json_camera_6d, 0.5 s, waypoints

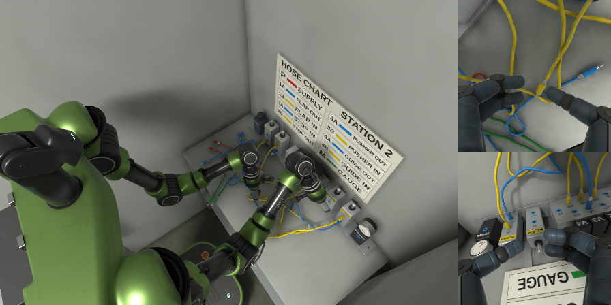R 338 169 1095, 37 33 87, -40 -79 47, 23, tips 0 -21 129, 12 20 130, -12 20 131. L 140 154 1293, 34 36 87, -15 93 -33, 25, tips 0 22 130, 12 -20 131, -12 -20 131. Base. Camera 1277, -10 -52 -85
{"right": {"position": [0.338, 0.169, 1.095], "rotation": [-0.837, 0.524, 0.158, -0.404, -0.786, 0.468], "gripper": 0.023, "thumb": [0.000, -0.021, 0.129], "index": [0.012, 0.020, 0.130], "middle": [-0.012, 0.020, 0.131]}, "left": {"position": [0.140, 0.154, 1.293], "rotation": [0.929, 0.023, -0.369, -0.154, 0.931, -0.331], "gripper": 0.025, "thumb": [0.000, 0.022, 0.130], "index": [0.012, -0.020, 0.131], "middle": [-0.012, -0.020, 0.131]}, "base": [0.000, 0.000, 0.000]}

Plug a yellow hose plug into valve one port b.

{"right": {"position": [0.338, 0.169, 1.095], "rotation": [-0.837, 0.524, 0.158, -0.404, -0.786, 0.468], "gripper": 0.023, "thumb": [0.000, -0.021, 0.129], "index": [0.012, 0.020, 0.130], "middle": [-0.012, 0.020, 0.130]}, "left": {"position": [0.134, 0.187, 1.333], "rotation": [0.804, 0.333, -0.493, -0.501, 0.826, -0.259], "gripper": 0.025, "thumb": [0.000, 0.021, 0.130], "index": [0.012, -0.019, 0.131], "middle": [-0.012, -0.019, 0.131]}, "base": [0.000, 0.000, 0.000]}
